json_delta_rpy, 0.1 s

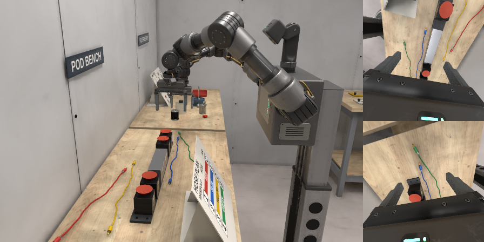R 526 -433 211, 0 0 -100, -100 3 0, 110. L 546 59 347, 0 0 -100, 100 -4 0, 110. Base. Camera 429 1339 733, 5 -94 -33, -100 -6 0

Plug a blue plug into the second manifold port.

{"right": {"position": {"x": 0.3, "y": 0.2, "z": -1.1}}, "left": {"position": {"x": 0.3, "y": 0.2, "z": -2.2}}}
